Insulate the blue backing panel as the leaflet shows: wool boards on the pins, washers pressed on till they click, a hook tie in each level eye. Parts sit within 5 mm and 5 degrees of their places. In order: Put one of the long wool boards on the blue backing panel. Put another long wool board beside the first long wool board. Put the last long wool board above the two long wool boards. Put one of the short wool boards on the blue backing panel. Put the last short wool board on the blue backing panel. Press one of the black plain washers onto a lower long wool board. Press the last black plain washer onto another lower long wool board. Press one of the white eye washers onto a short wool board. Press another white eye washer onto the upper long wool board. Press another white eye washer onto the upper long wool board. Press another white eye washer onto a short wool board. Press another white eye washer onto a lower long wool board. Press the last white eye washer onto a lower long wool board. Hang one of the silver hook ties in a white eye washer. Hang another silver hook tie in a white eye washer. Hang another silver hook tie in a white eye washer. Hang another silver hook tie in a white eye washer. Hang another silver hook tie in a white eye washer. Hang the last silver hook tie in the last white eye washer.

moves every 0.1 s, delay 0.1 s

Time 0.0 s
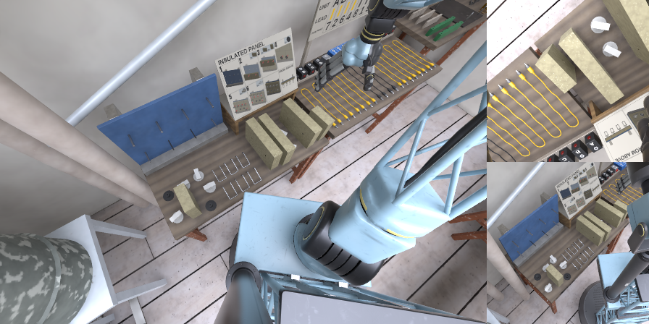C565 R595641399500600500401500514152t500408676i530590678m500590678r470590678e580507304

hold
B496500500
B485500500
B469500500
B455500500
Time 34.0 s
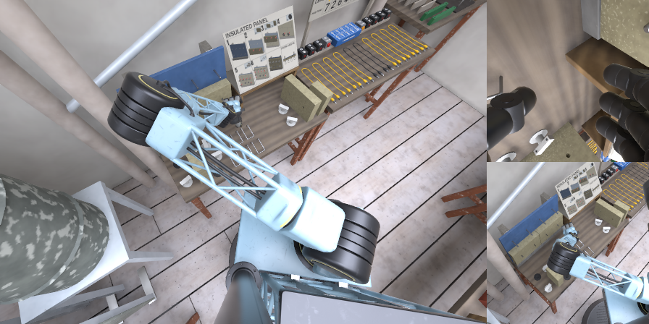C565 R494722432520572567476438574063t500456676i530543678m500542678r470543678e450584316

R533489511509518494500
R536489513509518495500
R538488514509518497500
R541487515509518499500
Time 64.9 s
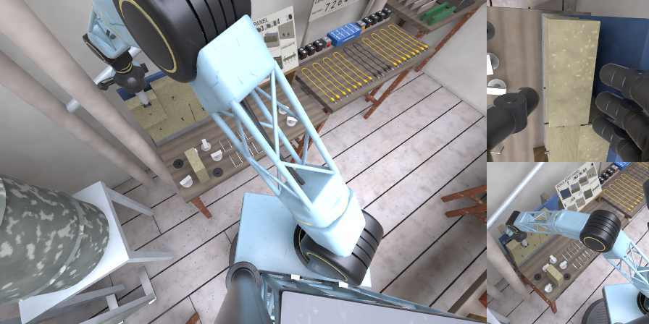C565 R399657397484596524448471580057t500459676i530539678m500539678r470539678e484534314

R522502452507500504500
R520507458507500504500
R514514470507500504500
R507525485509500505500
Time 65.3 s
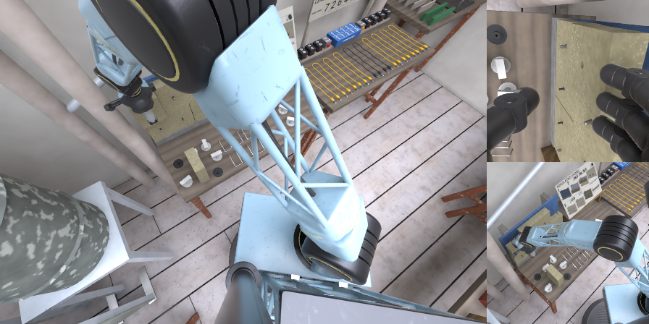C565 R406658380478592533450460577057t500459676i530539678m500539678r470539678e489523299

R502533494511500507500
R500537499511500507500
R499537502511500507500
R497537504511500507500
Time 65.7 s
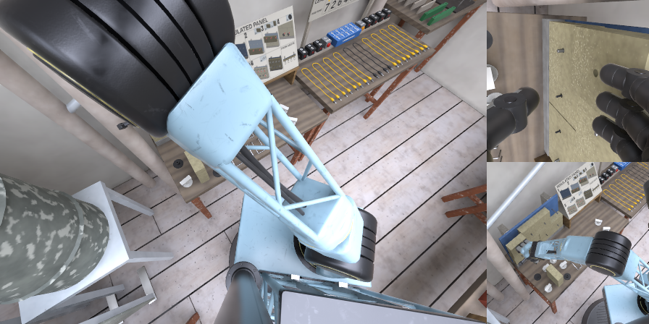C565 R407671378470584545454446571057t500459676i530539678m500539678r470539678e481526289

R496539504513500508500e448542467
R496543505514500508500e448550472
R496542508514500508500e454551483
R495535512512501507500e462547491
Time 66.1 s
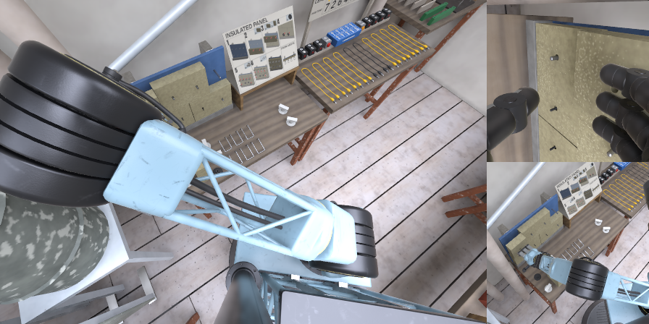C565 R406687380462572558461431560057t500459676i530539678m500539678r470539678e462540278

R493526515509501505500
R489516518505500503500
R488510519
R490506517
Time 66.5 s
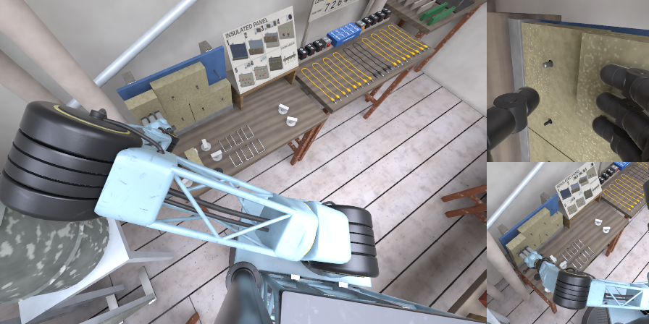C565 R402696386458563565465423553057t500459676i530539678m500539678r470539678e451556277

R493508512
R494509508
R496510508
R496508508
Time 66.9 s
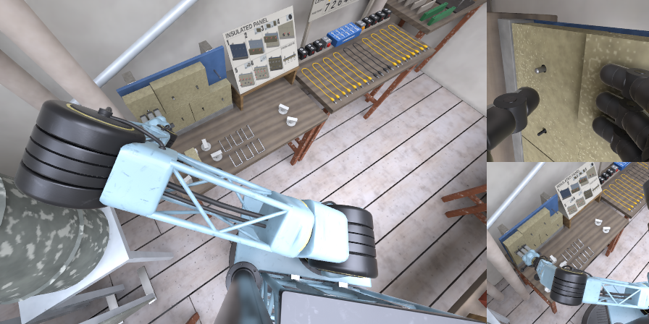C565 R399700391458563565466423553057t500459676i530539678m500539678r470539678e449560282

R496505506
hold
R500500500
hold
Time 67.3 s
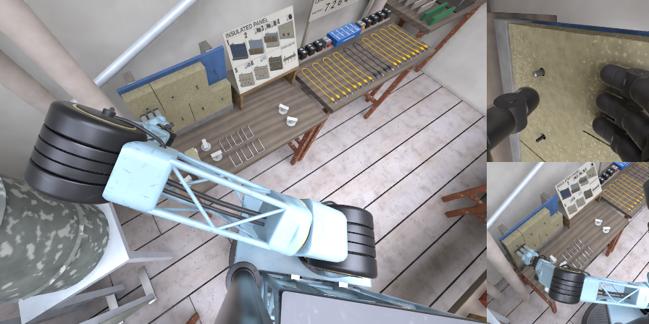C565 R398702393458563565466423553057t500459676i530539678m500539678r470539678e448563284

hold
R506494491499500501500t500498500i500501500m500501500r500502500
R513489482498501502500t500496500i500503500m500503500r500504500
R516487479493503504500
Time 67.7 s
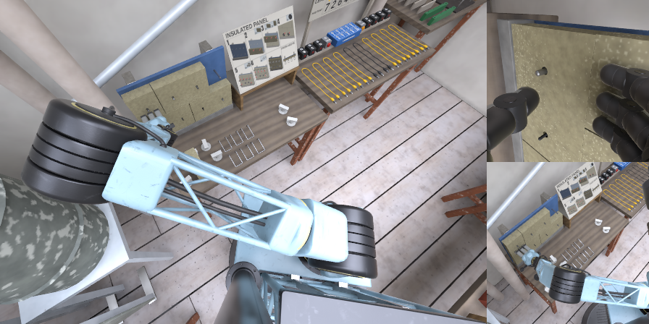C565 R399700390457563564466423554058t500458676i530539678m500540678r470540678e449562283

R515491482489505506500
R513494488485506508500
R514495488484506509500i500501500
R514494489483507509500
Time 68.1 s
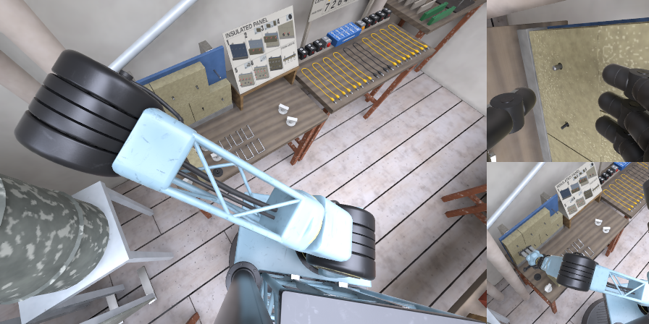C565 R405697383456569558477429567063t500455676i530542678m500542678r470543678e457550289

R514496488482507508500
R514496488481508507500
R515496488481508506500
R515495488482509504500
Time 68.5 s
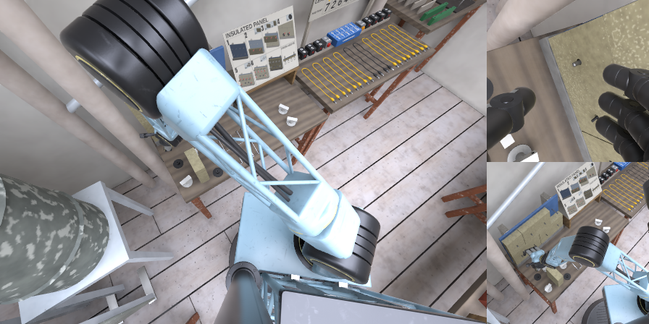C565 R410696378454576546493446584063t500455676i530542678m500542678r470543678e472540304

R516496488482510503500
R516497487482511501500
R517497487483512500500
R517497486485513498500
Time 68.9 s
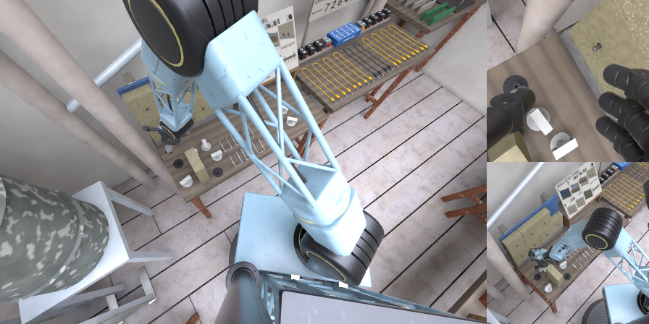C565 R417694373457584533508467594064t500455676i530542678m500542678r470543678e486534315

R516498486486514496500
R515498487488515494500
R516499488489516493500
R515499487491517492500
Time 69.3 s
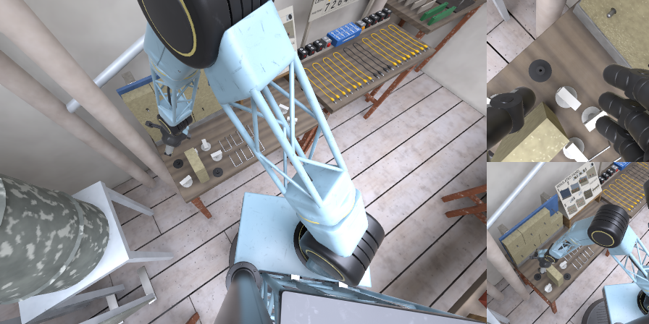C565 R424694367468591525526483595064t500455676i530542678m500542678r470543678e491530315

R514499488493517491500
R513500488495517490500e472502462
R512500489496518489500e471505461
R512501490498518488500e469508460
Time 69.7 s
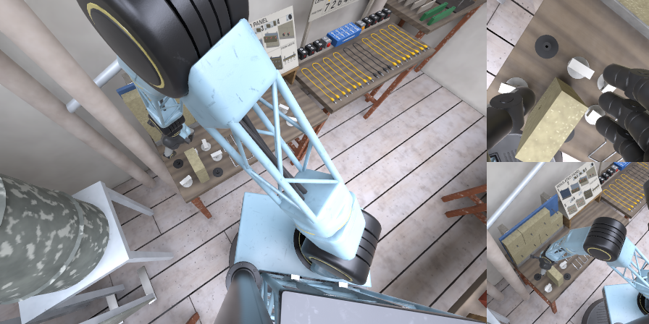C565 R430694362484596522546488588064t500455676i530542678m500542678r470543678e484529303

R511500490499517488500e469511460
R511501490500517488500
R511502490501518489500
R510503491502517488500e472518470
